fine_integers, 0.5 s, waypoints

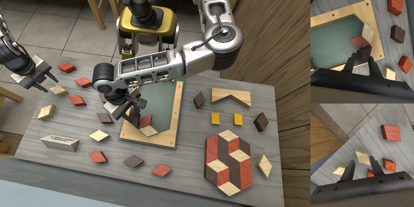R 404 -310 70, 0 0 -100, -89 46 0, 44. L 473 53 84, 12 21 -97, 86 -51 0, 37. Base. Camera 621 176 641, -34 -8 -94, -17 98 -2
40438,-31041,6972,16391,-26796,17,4438,47281,5281,8436,-26062,-14936,-3225,3739,0,0,0

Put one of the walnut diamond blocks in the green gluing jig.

40281,-30778,3940,16421,-26776,24,5338,47408,5319,6835,-26058,-14939,-3250,2746,4,0,3
